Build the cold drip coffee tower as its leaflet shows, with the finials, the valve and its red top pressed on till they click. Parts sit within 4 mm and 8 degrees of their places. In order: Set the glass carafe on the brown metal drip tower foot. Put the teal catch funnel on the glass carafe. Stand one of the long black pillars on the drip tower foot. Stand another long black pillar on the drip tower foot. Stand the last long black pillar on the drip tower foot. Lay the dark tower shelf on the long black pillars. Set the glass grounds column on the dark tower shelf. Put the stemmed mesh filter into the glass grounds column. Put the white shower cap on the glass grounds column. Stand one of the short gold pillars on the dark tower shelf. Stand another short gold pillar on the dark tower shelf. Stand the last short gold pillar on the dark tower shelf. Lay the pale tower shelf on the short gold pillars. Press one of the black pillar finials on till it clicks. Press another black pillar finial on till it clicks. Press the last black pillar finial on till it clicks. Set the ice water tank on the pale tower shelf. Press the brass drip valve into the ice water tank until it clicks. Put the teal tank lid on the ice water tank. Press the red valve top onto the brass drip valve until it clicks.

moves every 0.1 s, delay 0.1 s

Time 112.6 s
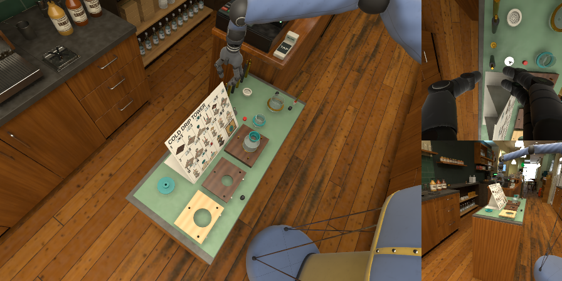C562 R537706451500600500582500443043t500467676i515532678m485532678e636580422

R500508498
R500517497
R501523497t500503500i500498500m500498500
R500523498i500497500m500497500
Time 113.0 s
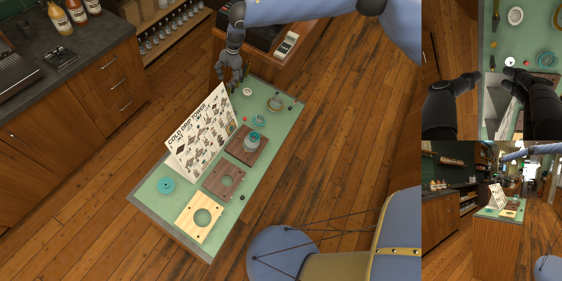C562 R537710451500600500582500443043t500467676i515532678m485532678e635583422

R501524498t500502500i500498500m500498500
R500522498t500504499i500497499m500497499
R501523498t500501500i500500501m500500501
R501522499t500503500i500498500m500498500
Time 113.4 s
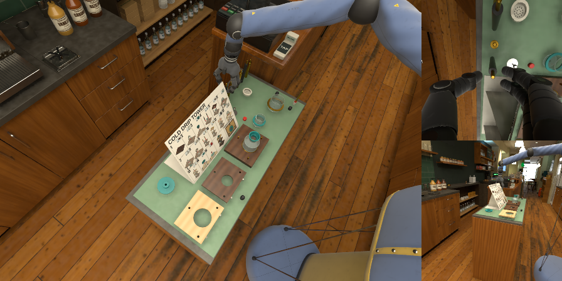C562 R537721451500600500582500443037t500470676i515529678m485530678e632589421

R501519499i500498501
R501515498t500501500i500499500
R500508498t500503499i500496499m500496499
Rt500500501i500499499m500499500
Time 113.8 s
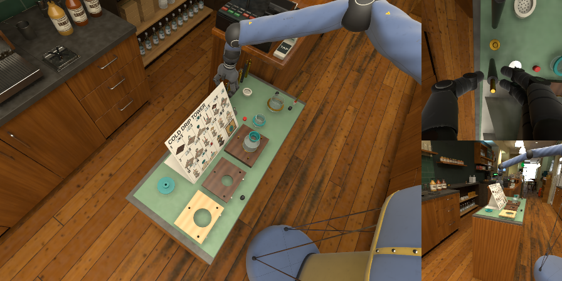C562 R537731451500600500582500443033t500472676i515528678m485528678e631595421

Rt500503499i500497499m500498499
Rt500501501i500498501m500498501
Rt500504501i500497501m500496501
Rt500503501i500496501
Rt500505500i500495500m500495500
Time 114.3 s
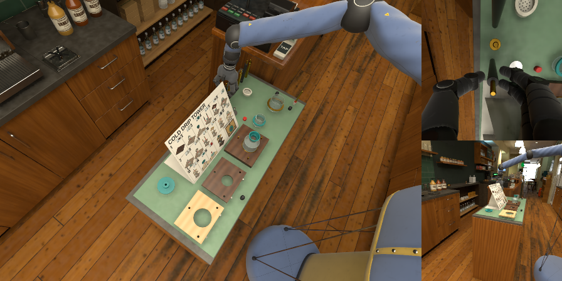C562 R537731451500600500582500443027t500475677i515525678m485525678e631596421

Rt500506500i500494500m500494500
Rt500506500i500494500m500494500
Rt500506500i500494500m500494500
Rt500506500i500494500m500494500
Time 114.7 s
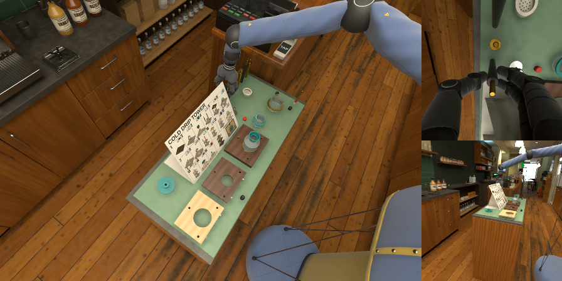C562 R537731451500600500582500443015t500481677i515519678m485519678e631596421

Rt500501499i500499499m500494499
Rm500494500
Rm500495500
Rm500495500
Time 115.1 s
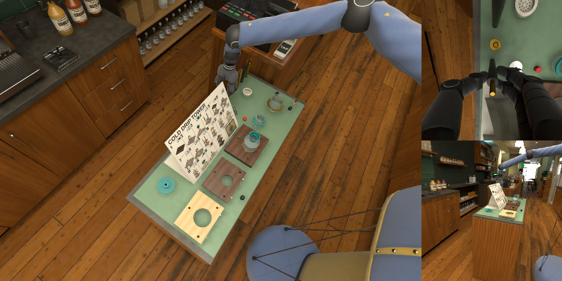C562 R537731451500600500582500443010t500483677i515518679m485512678e631596421

Rt500503499i500497499m500499499
Rt500506498i500495498m500499498
Rm500499498
Ri500494498m500499499
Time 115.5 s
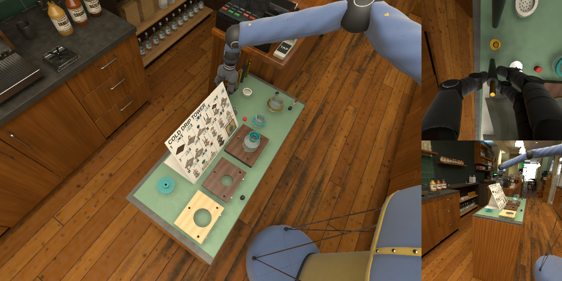C562 R537732451500600500582500443007t500483676i515518678m485508677e631596421

hold
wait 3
R501497498
hold
hold
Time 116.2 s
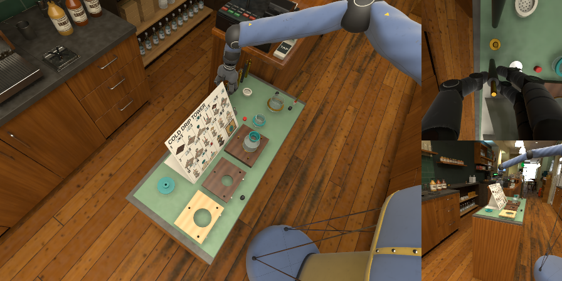C562 R537731451500600500582500443006t500484676i515518678m485508676e631596421

hold
R501491498
R501484498
R500481498
R501481498
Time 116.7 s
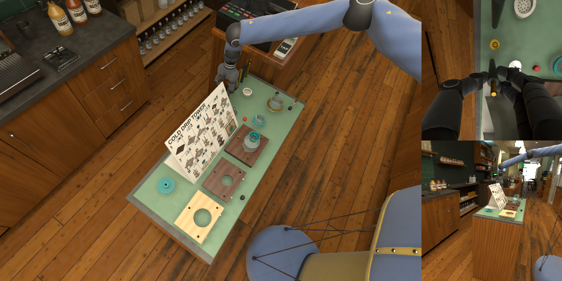C562 R537728451500600500582500443006t500484676i515518678m485508676e632594421

R501487499
hold
hold
hold
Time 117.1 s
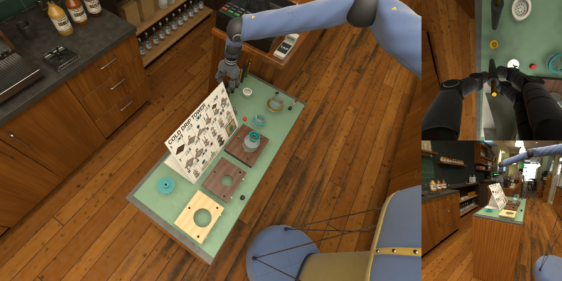C562 R537724451500600500582500443006t500484676i515518678m485508676e633591422

R501488498
R501476498e499488500
R501463498e501481500
R500454498e502479500
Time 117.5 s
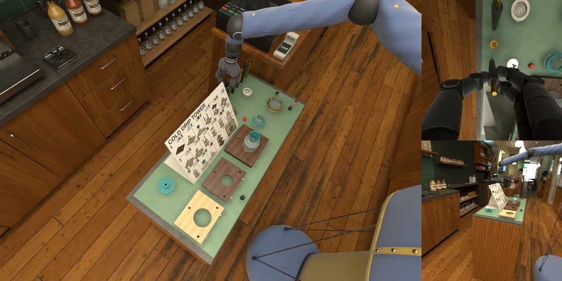C562 R537719451500600500582500443006t500484676i515518678m485508676e634588422

R500449498e501477499
R501447496e500475498
R503449490e505476499
R505451482e508478500
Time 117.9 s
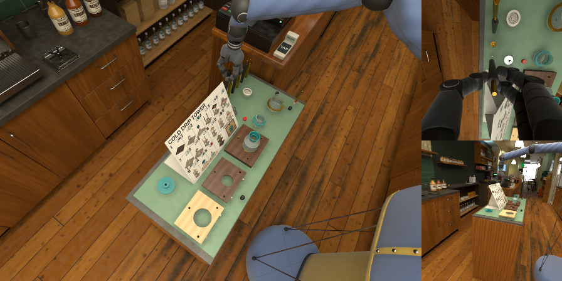C562 R537701451499600501582501443006t500484676i515518678m485508676e638576423

R509461470e510482501
R512472460e509480500
R515485453e508479499
R515495450e506489500
